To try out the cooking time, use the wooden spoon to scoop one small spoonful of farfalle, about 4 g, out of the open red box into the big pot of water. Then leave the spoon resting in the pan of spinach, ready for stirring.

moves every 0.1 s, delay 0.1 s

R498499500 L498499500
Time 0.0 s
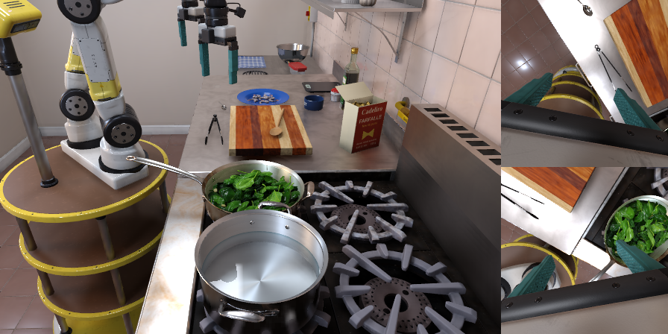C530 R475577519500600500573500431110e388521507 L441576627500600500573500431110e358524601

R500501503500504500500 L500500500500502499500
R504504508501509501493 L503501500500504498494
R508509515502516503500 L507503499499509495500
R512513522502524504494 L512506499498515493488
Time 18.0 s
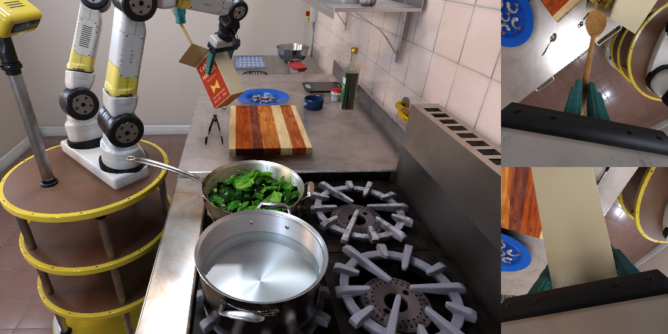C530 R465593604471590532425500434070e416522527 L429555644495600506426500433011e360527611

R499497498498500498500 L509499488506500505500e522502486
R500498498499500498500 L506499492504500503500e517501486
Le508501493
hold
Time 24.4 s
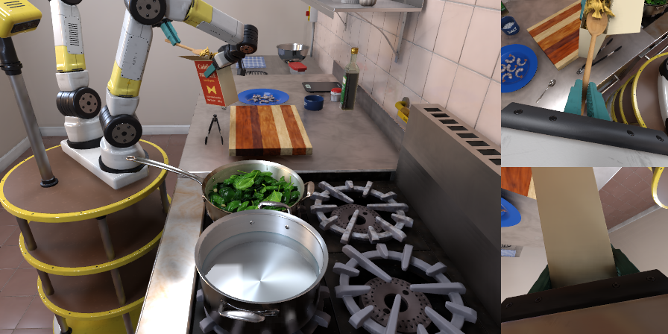C530 R462596611450557565428514432070e423524527 L420576651553576462428516432011e332522605

L498500500499501497500
L498500500
R499499499501500500500
hold
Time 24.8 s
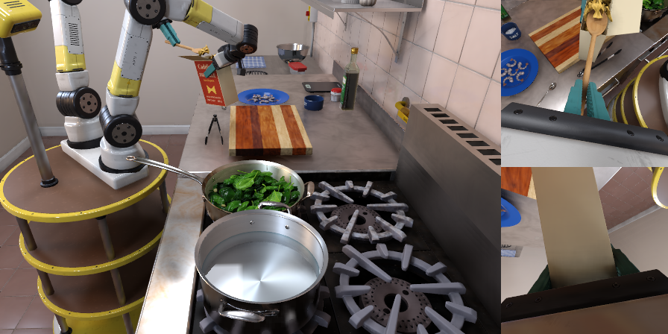C530 R462596611450557565428514432070e423524527 L420577651555574461428517433011e332522606

hold
hold
R498499499499500501500 L504499496498500502500
R497499498498500503500 L508498492497500503500
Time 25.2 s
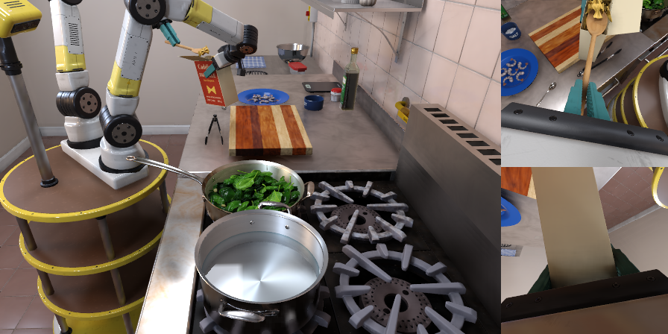C530 R462596610450557565427513432070e423524527 L421577651554574460428516432011e333522606

R497499498497501504500 L510499491496501504500
R498499498497501503500 L509499491496501504500
R498499498498501503500 L508500492495501504500
R497499498498501503500 L508501493495501503500
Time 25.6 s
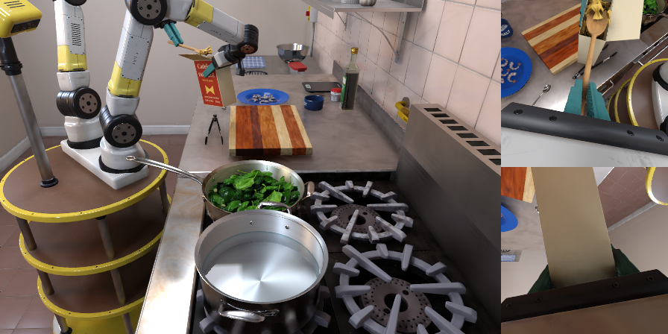C530 R461596610448558563426507433070e424525528 L425577648549575456427508433011e336523610

R497499498497501504500 L508502493495501503500
R497499498497500503500 L507502493496501503500
R498499499499500502500
L500500498499500500500
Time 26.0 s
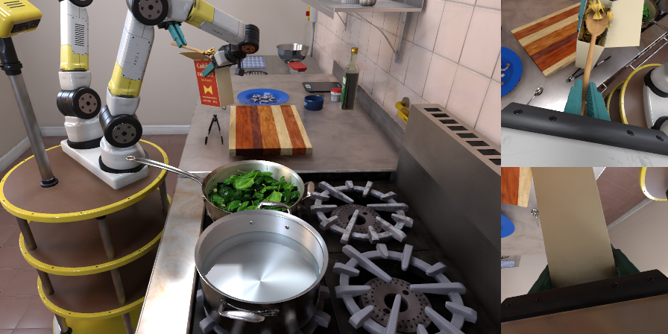C530 R460596609446558561426500433070e425525528 L428578645545574450425500433011e339524613

hold
hold
hold
hold
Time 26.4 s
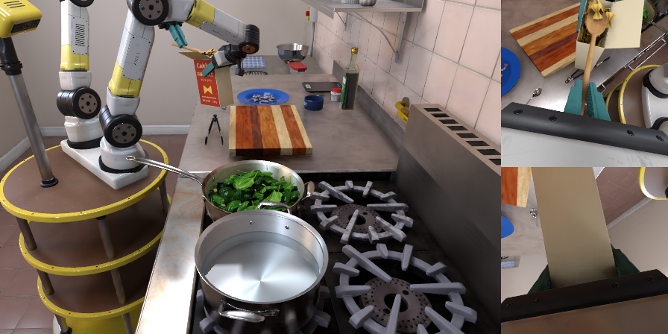C530 R460596609445557561425500433070e425525528 L428578645545574450426500433011e339524613

R497499497497501503500 L499507500499501492500
R496499496493502507500 L499515500498500484500
R495498496492502508500 L498519499497498480500
R495498496493502508500 L498520497497496479500
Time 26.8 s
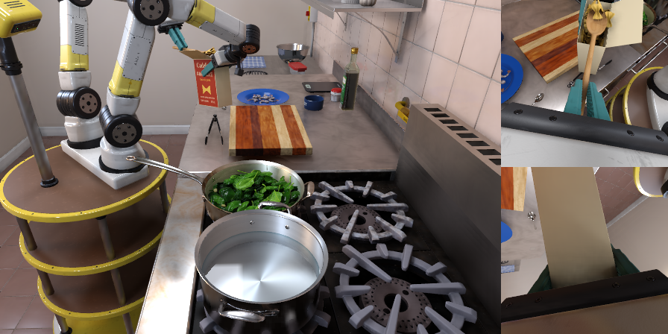C530 R459596608443558558425491435070e426525529 L428582645556565448426510433011e336524611

R495498496495502507500 L498517496498495482500
R496499497496501505500 L499513496498496487500
R498499497497500503500 L502506496499498494500
R499499499 L504502498
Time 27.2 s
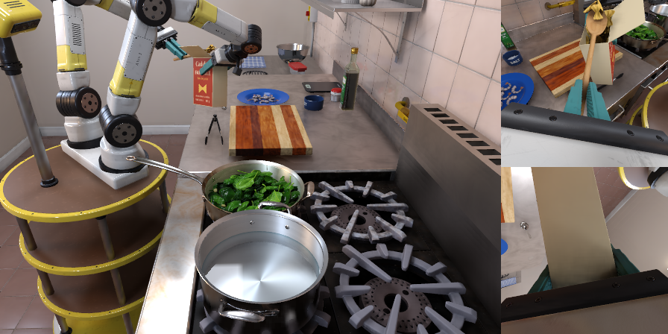C530 R458596607439557555425479438070e427526530 L428589644572548450435524428011e333523610

L498499499
L491499501
L497499500
L506499498
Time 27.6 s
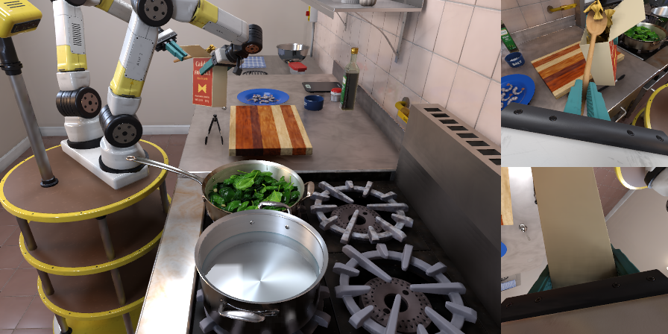C530 R458596607438557555425478438070e427526530 L427589644573548451435524428011e333523610

R500499499501500500500 L503495500500502504500
R500499500502500498500 L495490503501503508500
R502499501505499495500 L494484504502504513500
R503499502507498492500 L497480503502504516500
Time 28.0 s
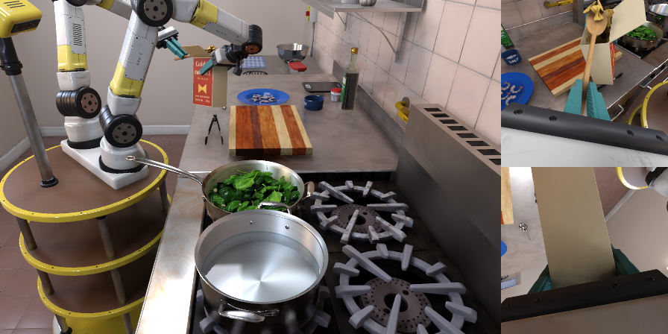C530 R458596608440557556424481437070e427526530 L428586645566554449431519430011e334524611

L500486502501503511500
R500499500 L500495500500501504500
R499499500501500500500
hold
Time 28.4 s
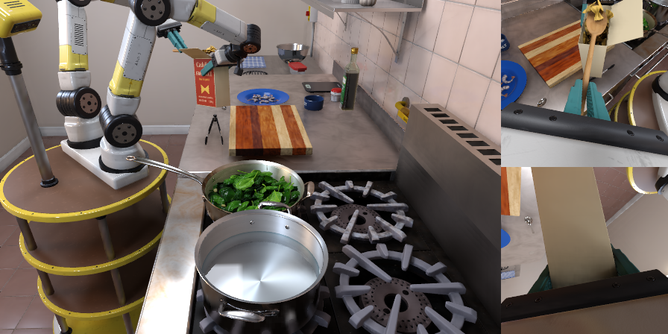C530 R459596608442557558425489435070e426525529 L428582646557564448426510433011e336524612

hold
hold
R503498499499499493500 L501498500504500500500
R506498498499498486500 L503496499507499500500
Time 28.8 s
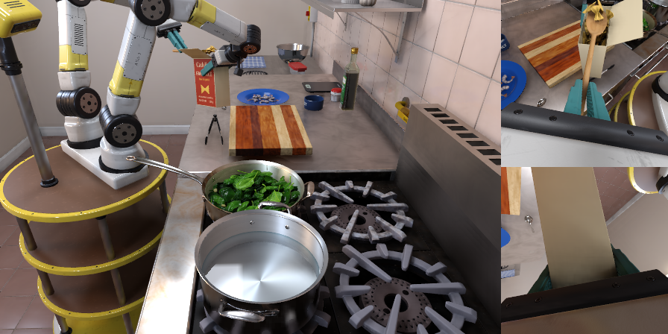C530 R460596608444560558425492435070e425525529 L428582646557565449427512433011e336524611

R507497498498497483500 L502497495508498500500
R507497498497496483500 L500501493507497499500
R506496498496497486500 L498506494504497499500
R504496498496498489500 L496509496500497500500
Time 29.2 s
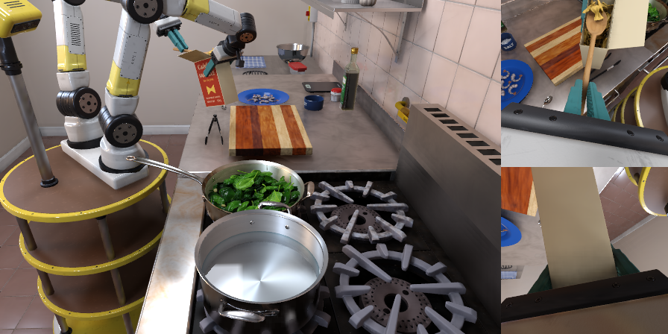C530 R463595608458574552428507431070e419523527 L429582644559569458429519432011e333522605

R503497498496499492500 L493508497498498504500
R501498498496500495500 L492506498498499506500
L495503502504500502500
L497501507510500498500
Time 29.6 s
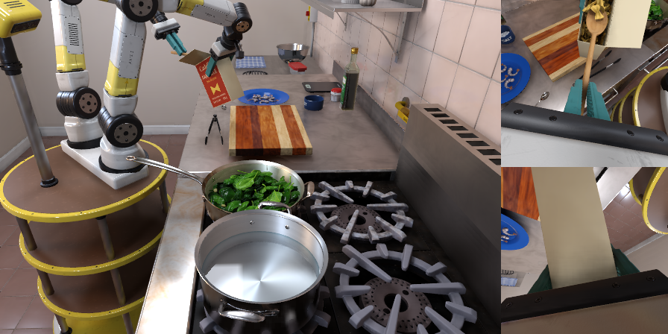C530 R464595607464580548429509430070e417522526 L427585644557571458430516431011e332522605

R500497498499500499500 L494501505505499502500
R501497497498500498500 L491501501498499508500
L494499503502499505500
L498496506509500499500
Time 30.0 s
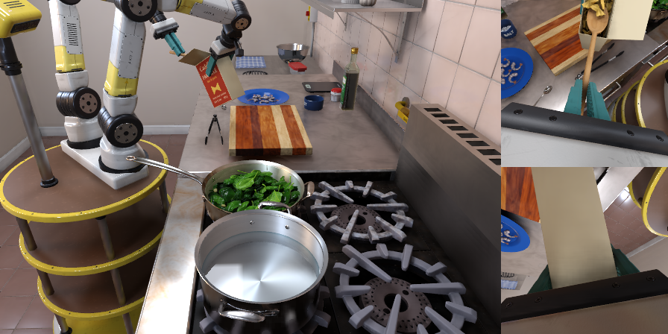C530 R465594607465582546429509430070e417522526 L425586645554575461429514431011e332522604

L495496504506499500500
R498499499 L491499502498498504500
R498500501502500502500 L491501504495500502500
R497500502505500505500 L494501507496501497500
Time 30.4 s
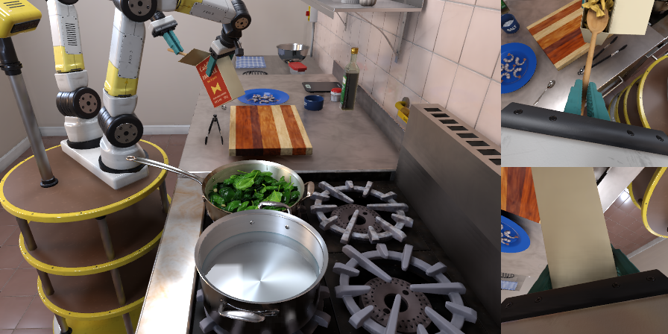C530 R464594607464580547429509430070e417522526 L422585648553577463430515431011e332522604

R497501502507500506500 L496498506497501495500
R496501501507500505500 L497495503497502496500
R497500500504500503500 L498496502498501497500
hold
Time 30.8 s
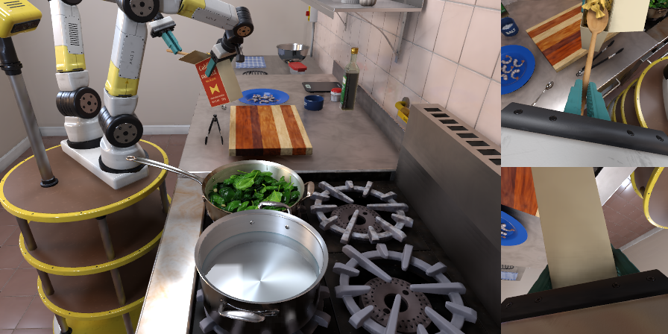C530 R463595608458573554428510431070e419523526 L421584650556572460429517431011e332522606

hold
hold
hold
L499499499
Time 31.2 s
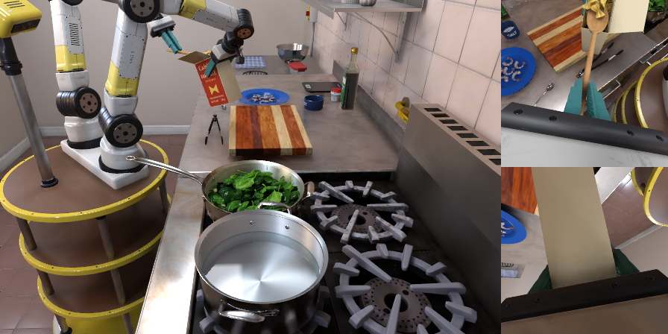C530 R463595608458573554428510431070e419523526 L421584650557572460430517431011e332522606

hold
R499500500501500501500 L498497500
R499502500 L497495501
R498505500502500502500 L495492503499501500500
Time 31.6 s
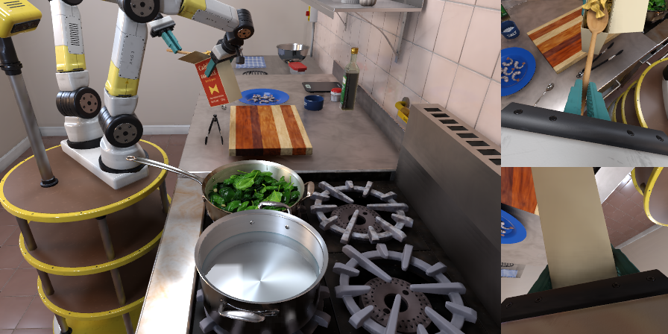C530 R463596608457572554428510431070e419523527 L421583650557572460430517431011e332522606

R498506500502501504500 L494489505
R504505499502503504500 L492486508499501500500
R514502498501505503500 L489484511500502500500
R528501497502510503500 L487483514500502500500
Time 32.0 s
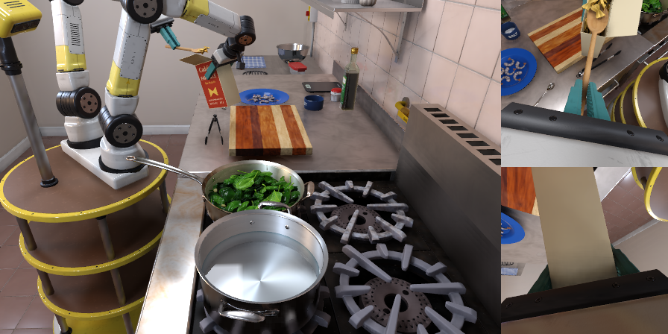C530 R465598608456569558426508433070e422524528 L418578653556571458428516432011e333523608

R542502496503514505500 L486483516500502500500
R553502496504518506500 L487484516500503499500
R560503495504521506500 L488486514501503499500
R562502492504522505500 L491490510
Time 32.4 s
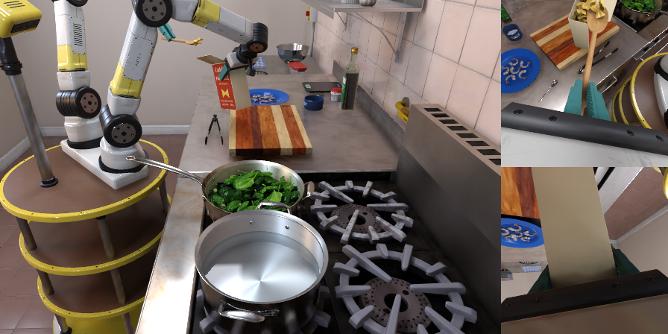C530 R484599607465563569412504452070e432528529 L413571661554572456426517435011e334524613

R562501488504523504500 L494493505500501499500
R560500486504523502500 L496496502
R558499484504522501500
R560498481504522500500
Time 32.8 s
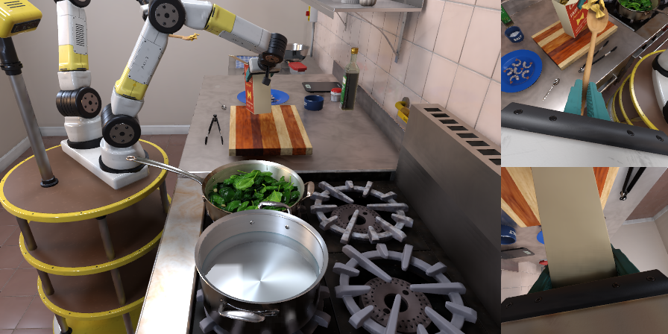C530 R511600602487557581401501484070e440532529 L411569663554571456425518436011e334525614

R563498479504524499500
R564497479504525499500
R564497478504525499500
R563500477504524499500
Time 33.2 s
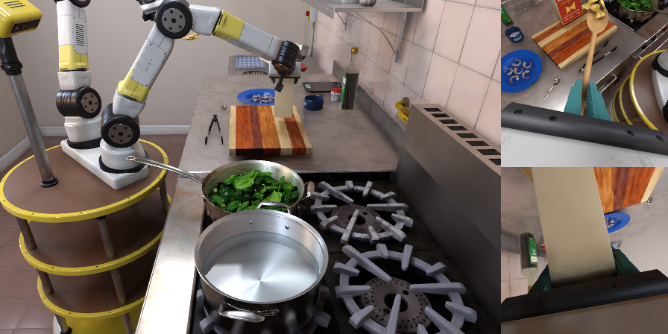C530 R543600592520551583403501523070e446536528 L411569663554571456425518436011e334525614

R562502476504524499500
R561505474503525498500
R559508473502525498500
R557510472502525498500
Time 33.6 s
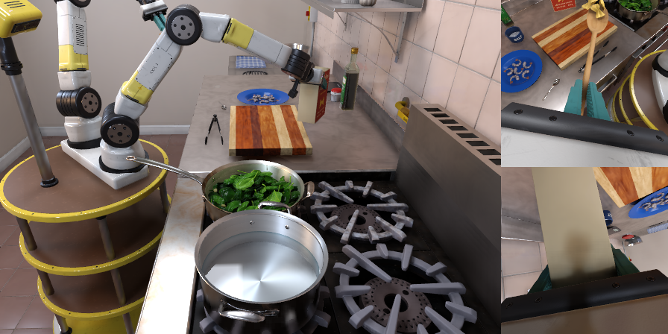C530 R570603581550547573417501556070e453541528 L411569663554571456425518436011e334525614

R557511471502525498500
R555512472502524498500
R551512473502523498500
R541513478502519498500
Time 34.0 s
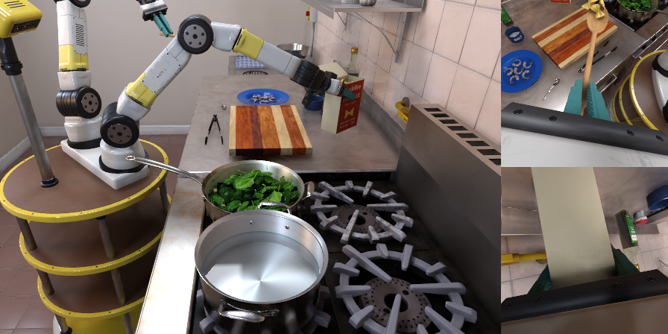C530 R594609569573544552442500581070e461549531 L411569663554571456425518436011e334525614

R530514485501514498500
R518517492500508498500
R509520498500504499500
R504519501
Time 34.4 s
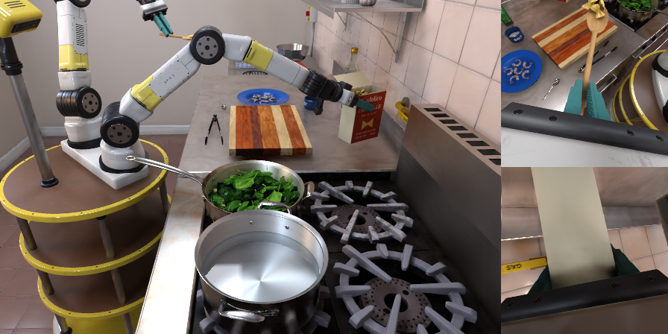C530 R604617564580543542454501589070e467556532 L411569663554571456425517436011e334525614

R501516502
R500511500
R499507500
R498503500
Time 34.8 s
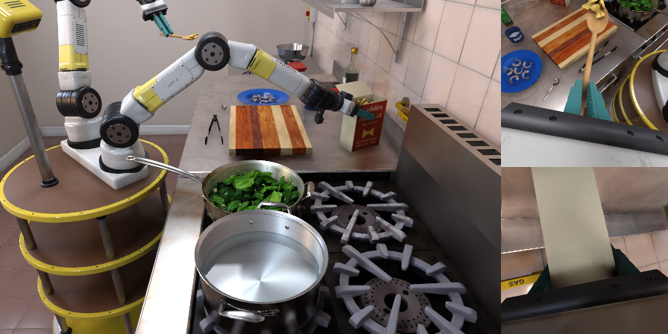C530 R605624565580542541454500589070e470559532 L411569663554571456425517436011e334525614

hold
R498500500
L499500500
hold
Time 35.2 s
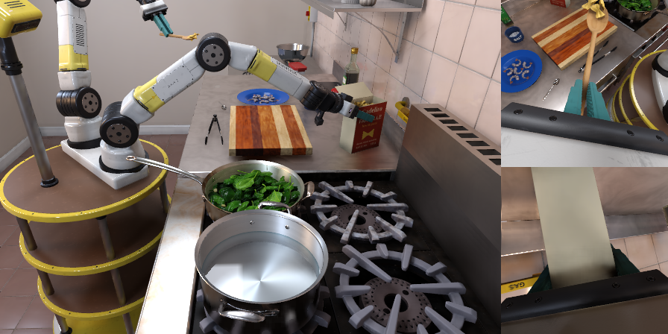C530 R605624565581542541454500589070e470559532 L411569663554571456425517436011e334525614

hold
R499500500500500500540
hold
hold
hold
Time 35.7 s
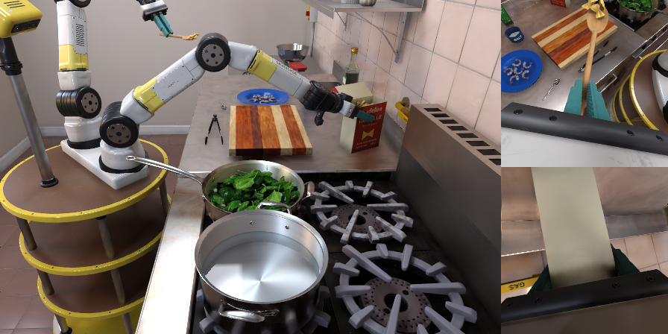C530 R605624565580542541454500589070e470559532 L411569663554571456425517436011e334525614

hold
hold
hold
hold
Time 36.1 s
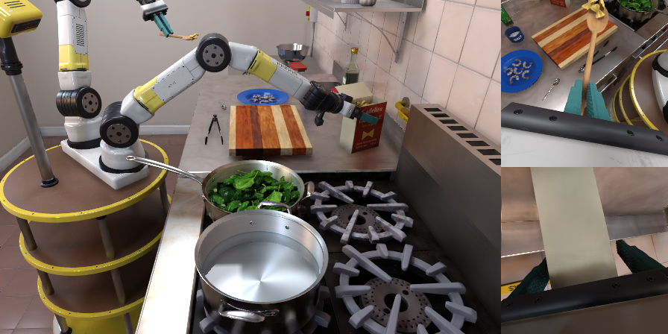C530 R605625565580543541454500589110e470560532 L411569663554571456425517436011e334525614

R497498499
R492495496
R484491492
R474486487
R466482483 L498499499
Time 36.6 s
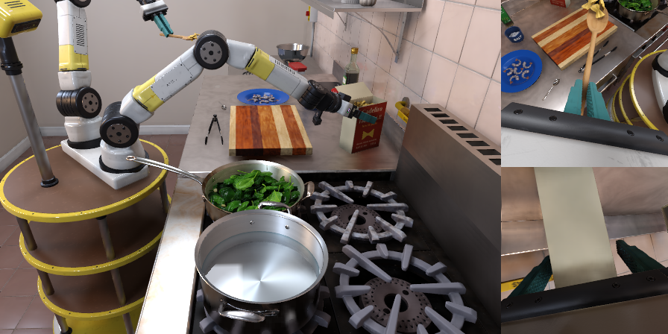C530 R601622562581542541454500589110e465553530 L411569663554571456425517436011e334525614

R460479477500500501500 L502500495
R457478470498499503493 L508502488
R459480459496498507500 L516505478500501500500
R462483449494497510487 L523507468501501500500
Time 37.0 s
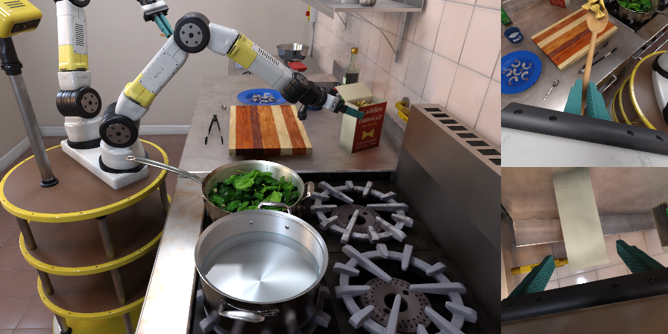C530 R584613551579545541454501589110e451540523 L414570660554571456425517436011e334524612

R465487444493496512500 L530509459501501500500
R467489442493496514494 L535510454500502500500
R467489440492496515500 L537510452500502500500
R466488438491496514493 L538511452
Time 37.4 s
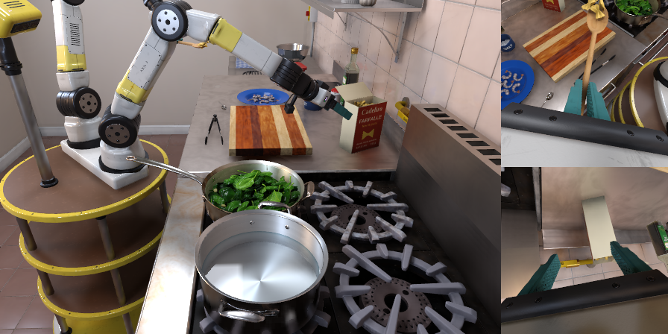C530 R570608528568562540449501586090e442534519 L428574641552572454423517438011e334522605

R465491435491496513500 L537510451500501500500
R465495433492494512494 L536510451500502500500
R466500432492493511500 L535510454
R467503432492492510495 L534510456500501499500
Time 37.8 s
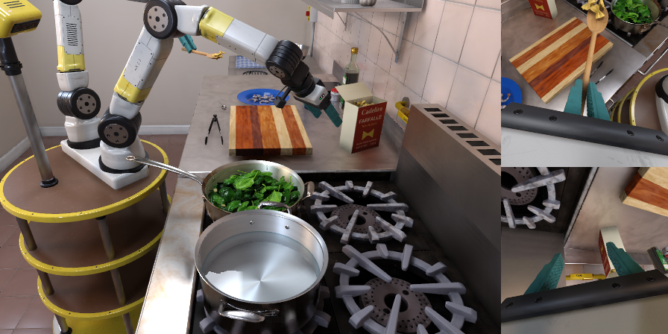C530 R555605500552577536442501582077e442535512 L445579620551573454422517440011e337521603

R468504435492492509500 L534509455500502499500
R469505438493493508494 L535510453
R468504437493493508500 L533511451500502500500
R467504434492492509494 L528511448500503500500
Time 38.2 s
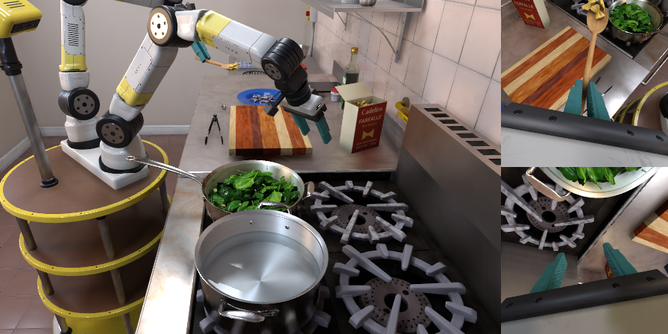C530 R540607469537588531432502574066e447540503 L462585597549573452420517443011e345522604

R467504433492492509500 L521511445501503500500
R467504434492492508495 L515512442500504500500
R465504438493492507500 L510512440500505500500
R464504444494493507500 L507512439500505500500
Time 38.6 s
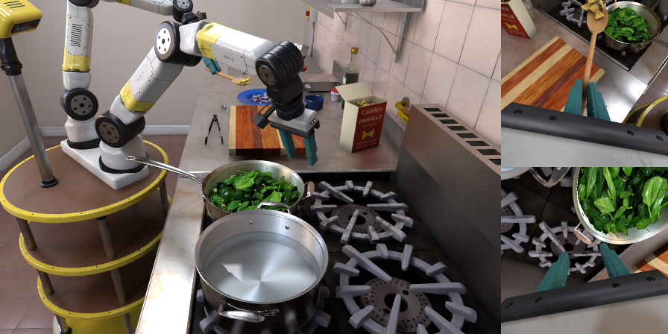C530 R526609440522594524424501564055e452550489 L470591572545574450416516448011e352523602

R458505447494492505500 L505512438500505500500
R450506449494491504496 L505512438500505500500
R444506451494491503500 L505512438500505500500
R443507453494491503500 L505512438500505501500
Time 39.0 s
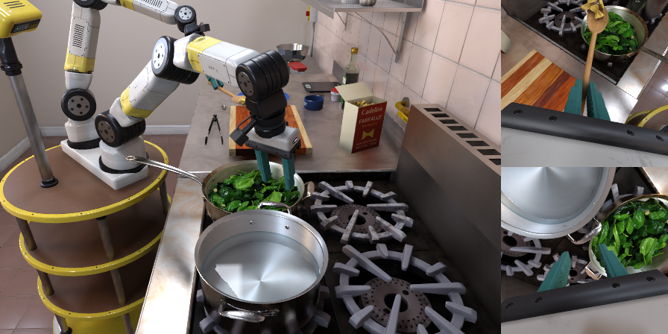C530 R508611420514597519417501555051e448554479 L472596548542574448413516454011e361524599

R442508454494491503500 L505512438500506501500
R442508454494491502500 L506512438500506500500
R444507455495491502500 L505512440500504500500
R447506457495491503496 L504511442500503501500e528509472
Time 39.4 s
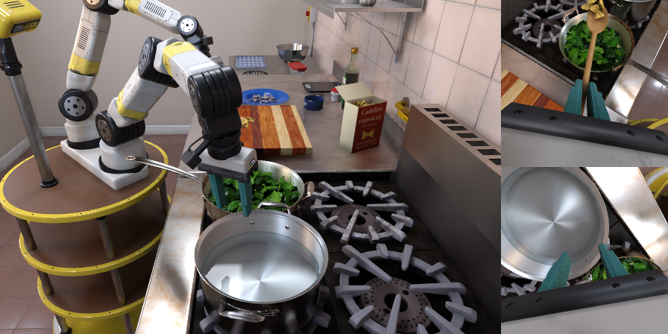C530 R484615400509599512410503543051e441554471 L475602520536575445409515461011e374528591

R447507457494491503500 L504510444500502501500
R444507455494491502495 L503509447500501501500
R442507453494491502500 L502507453500500501500
R442507453495491503500 L501506456500499501500
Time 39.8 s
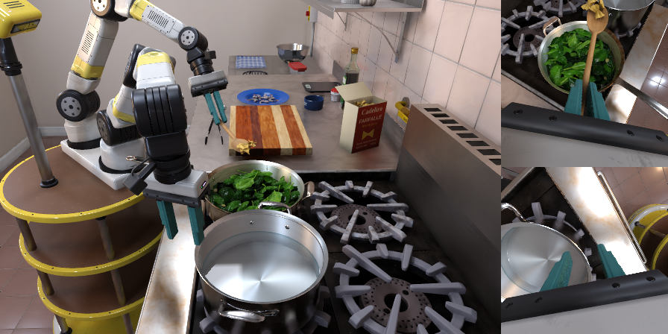C530 R460618381504600505405502530046e433558460 L477606496532577444408513464011e383532578

R446507457495491503500 L502506456500498501500
R452507461495492502500 L502507453500498501500
R463505470496494501500 L501507452501498502500
R473503479497496501503 L501507452501498502500
